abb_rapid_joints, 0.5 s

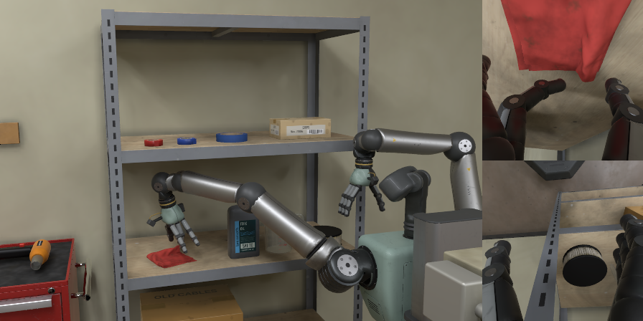R joints 169 3 -105 91 -85 79 80, 303 36 189, 0 0 -100, 0 100 0, 126, tips 0 -75 145, 23 74 147, 0 74 147, -23 74 147. L joints -37 144 -21 42 -20 93 -40, 539 648 61, 10 -23 -97, 94 33 2, 50, tips 0 64 148, 23 -86 140, 0 -4 140, -23 -102 130. Torso joints 505. Camera -1202 902 623, 95 -27 -15, -27 -96 -1
T_ROB_R: MoveAbsJ [169.0,2.8,-105.2,90.8,-84.9,78.6,79.8], vmax, fine, tool0;
T_ROB_R: g_MoveTo 126.1;
T_ROB_R: Set_thumb [0.0,-75.3,145.1];
T_ROB_R: Set_index [23.0,73.6,146.7];
T_ROB_R: Set_middle [0.0,73.6,146.7];
T_ROB_R: Set_ring [-23.0,73.6,146.7];
T_ROB_L: MoveAbsJ [-37.3,143.5,-20.7,42.2,-20.1,92.9,-39.7], vmax, fine, tool0;
T_ROB_L: g_MoveTo 50.3;
T_ROB_L: Set_thumb [0.0,64.5,148.4];
T_ROB_L: Set_index [23.0,-86.3,140.3];
T_ROB_L: Set_middle [0.0,-3.5,140.3];
T_ROB_L: Set_ring [-23.0,-102.1,129.7];
Set_torso [504.7];

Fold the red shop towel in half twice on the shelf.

T_ROB_L: g_MoveTo 34.4;
T_ROB_L: Set_thumb [0.0,22.5,149.3];
T_ROB_L: Set_index [23.0,-103.2,128.2];
T_ROB_L: Set_middle [0.0,-30.1,148.3];
T_ROB_L: Set_ring [-23.0,-103.8,127.8];
